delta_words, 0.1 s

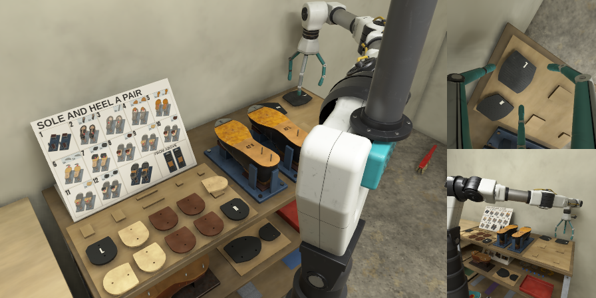R 325 740 1353, 0 100 0, 63 0 -78, 132, tips 0 -72 199, 62 36 200, -63 36 200. Base. Camera 823, 0 62 78, 100 0 0

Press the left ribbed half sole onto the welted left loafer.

R left 10 near 1 ccw 6 open 1t500500500i500500500m500500500 B500500500
